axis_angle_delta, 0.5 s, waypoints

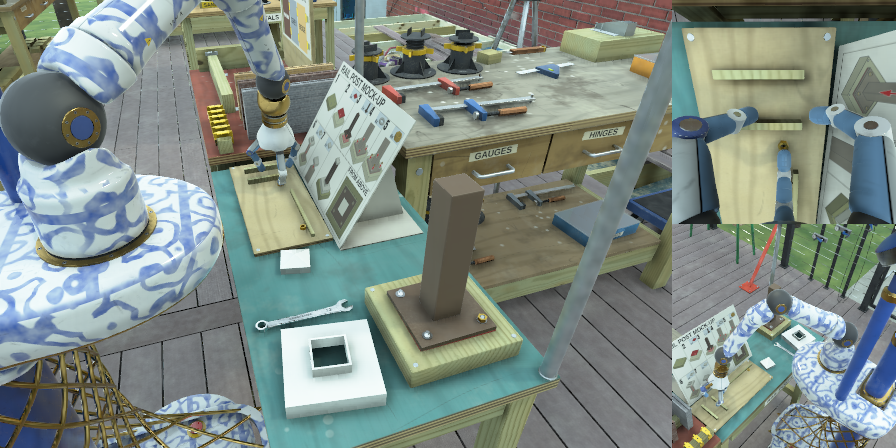R 396 421 794, -1 21 -98, 86 -49 -11, 64, tips 0 -40 142, 34 20 142, -34 20 142. Base. Camera 224 -611 1349, 25 78 -57, 95 -31 -2

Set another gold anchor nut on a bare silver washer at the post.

position: -0.1 -1.8 0.2; rotation: -0.52 0.82 0.24 0.1; gripper: 6.4; thumb: 0.0 0.0 0.0; index: 0.0 -0.1 0.0; middle: 0.0 0.0 0.1
base: 0.0 0.0 0.0
